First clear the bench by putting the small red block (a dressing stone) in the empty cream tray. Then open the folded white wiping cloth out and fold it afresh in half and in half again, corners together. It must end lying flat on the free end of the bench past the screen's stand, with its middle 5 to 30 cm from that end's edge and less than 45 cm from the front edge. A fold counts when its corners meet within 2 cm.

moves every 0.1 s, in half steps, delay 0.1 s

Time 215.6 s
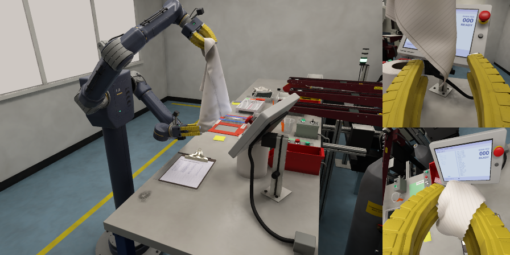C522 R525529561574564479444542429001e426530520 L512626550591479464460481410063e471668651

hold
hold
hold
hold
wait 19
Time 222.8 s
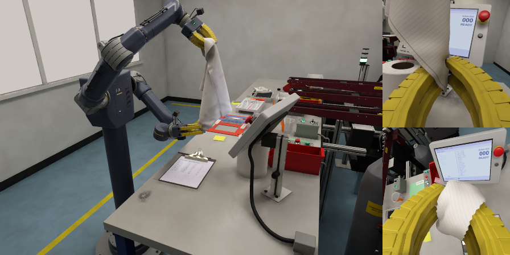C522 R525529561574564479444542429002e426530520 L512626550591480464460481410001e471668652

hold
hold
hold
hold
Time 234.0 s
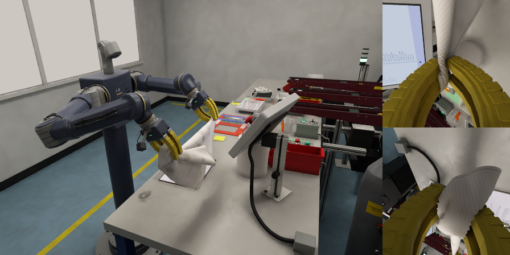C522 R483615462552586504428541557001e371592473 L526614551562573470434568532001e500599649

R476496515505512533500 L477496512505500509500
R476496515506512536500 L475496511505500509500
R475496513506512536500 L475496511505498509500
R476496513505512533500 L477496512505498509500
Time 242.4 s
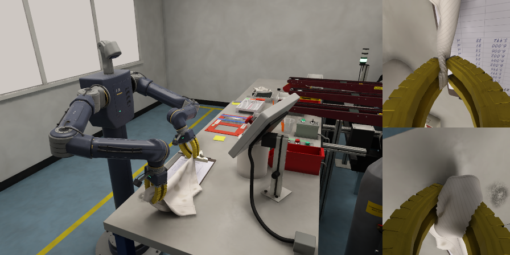C522 R457675476491599503433491573001e378603474 L500673563537591482418541539001e496633657

R455546521499494493500 L455544521502500505500
R455544521499494493500 L455542521504500506500
R455544521499494493500 L455542521504500506500
R455544521497496492500 L455540521504500506500
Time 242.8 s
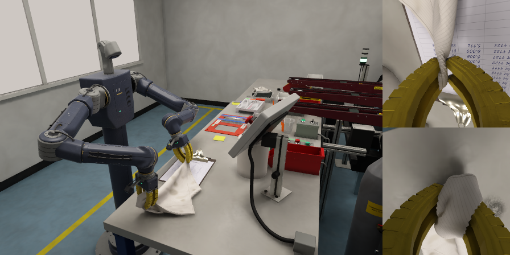C522 R447685481496600501429496571001e367606473 L490683568534593484417538540001e495639659

R458542520497496492500 L460538521504500506500
R475526513 L474524514502500505500
Le495512502
R500500500
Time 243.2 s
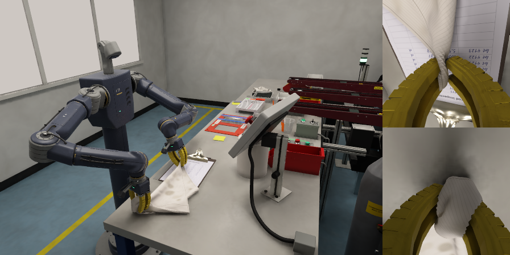C522 R440692484500600499428500569001e359607473 L483689571531594485415535541001e493643661

hold
hold
hold
hold
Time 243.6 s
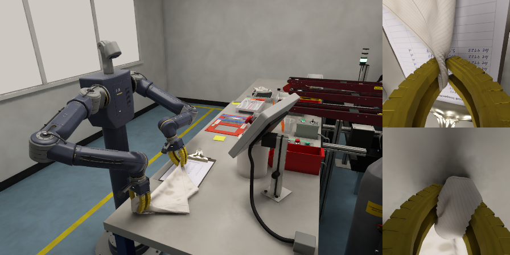C522 R440692484500600500428500569001e358607473 L483689571531594485415534541001e493644661

hold
hold
hold
hold
R500500500500500500540
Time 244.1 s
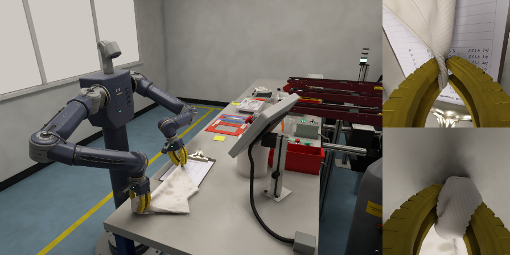C522 R440692484500600500428500569001e358607473 L483689571531594485415534541001e493644661

R500500500500500500540
R500500500500500500540
R500500500500500500540
R500500500500500500540
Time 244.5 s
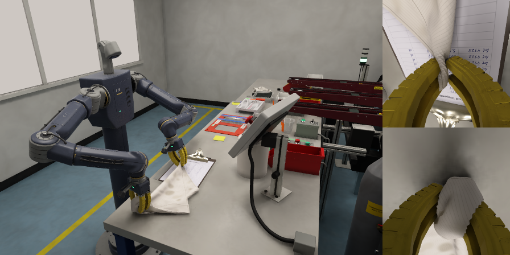C522 R440692484500600500428500569012e358607473 L483689571531594485415534541001e493644661

R500500500500500500540
R500500500500500500533
hold
hold
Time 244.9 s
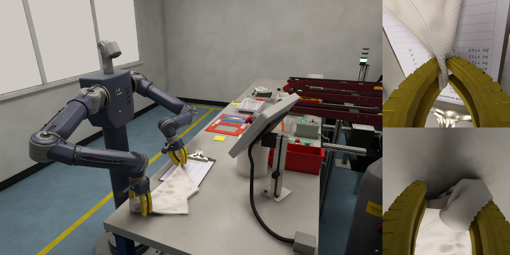C522 R440692484500600500428500569064e358607473 L483689571531594485415534541001e493644661

hold
hold
hold
hold
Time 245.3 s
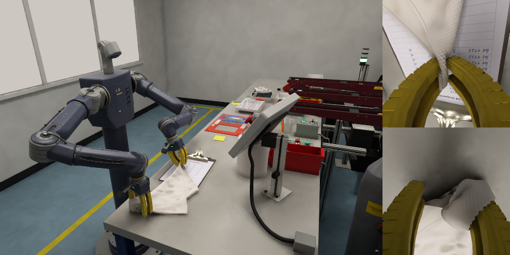C522 R440692484500600500428500569066e358607473 L483689571531594485415534541001e493644661

R497472497
R497446492
R497434492
R499436493500498500500
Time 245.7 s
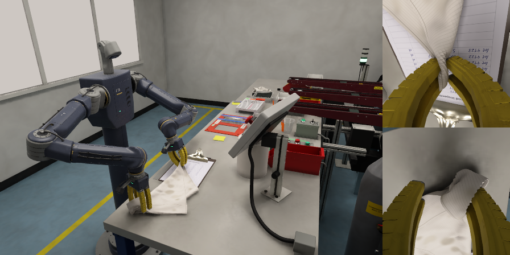C522 R440685483500600500428500569066e357605473 L483689571531594485415534541001e493644661

R507442494500494500500
R516452494498490499496
R529464498496484498500
R543472502497478497500
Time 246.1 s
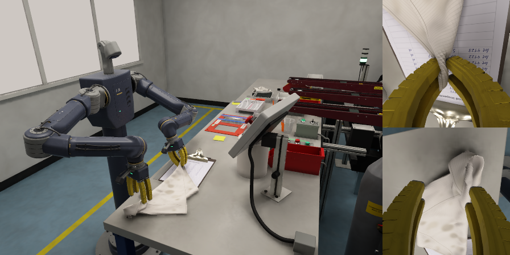C522 R442673482501600499424502565066e356602473 L483689571531594485415534541001e493644661

R554480502495472496500e545494498
R560486503494468495494
R563488507494468495500
R563490507494468495496
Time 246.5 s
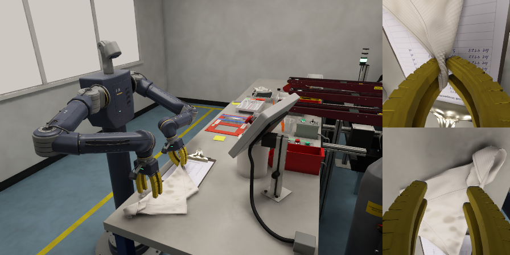C522 R453669483505600496412506547058e364601473 L483689571531594485415534541001e493644661

R561490506494468493500
R561490506494468493496
R561488506494468495500
R563488507494468495497
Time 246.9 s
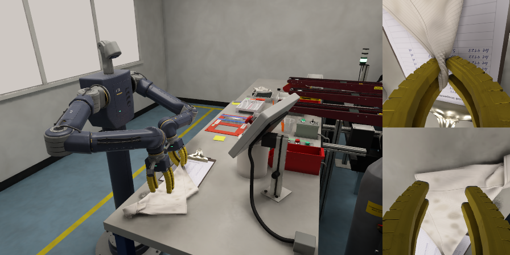C522 R467667484510599494404511524054e375602474 L483689571531594485415534541001e493644661

R564488505494468493500
R557490504494470493500
R536494503495480496500
hold
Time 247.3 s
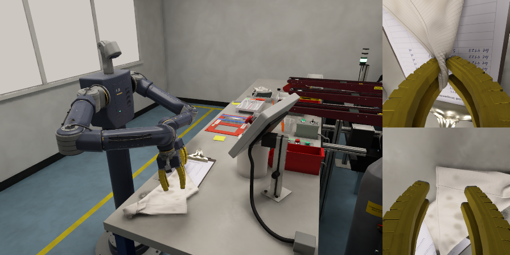C522 R479664485515599493401515502052e385602475 L483689571531594485415534541001e493644661

L498500499
R500500500
hold
hold
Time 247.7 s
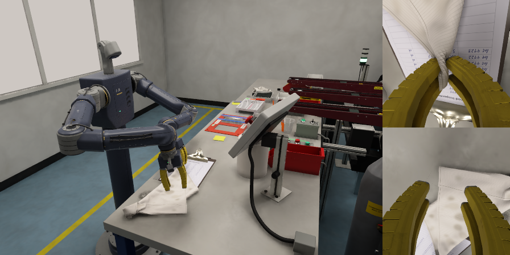C522 R480664485516598492401516500052e386602475 L483689571531594485415534541001e493644661

hold
hold
hold
hold
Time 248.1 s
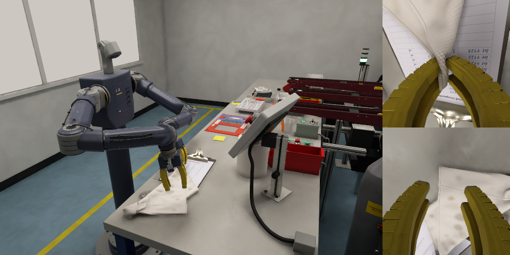C522 R480664485516598492401516500052e386602475 L483689571531594485415534541001e493644661

hold
hold
hold
hold
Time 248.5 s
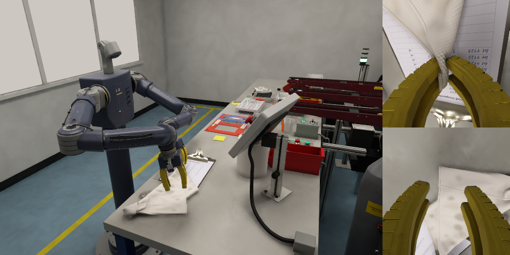C522 R480664485516598492401516500052e386602475 L483689571531594485415534541001e493644661

hold
R502534525503498508490
R504566548507498514482
R508582561505496518500e552526515
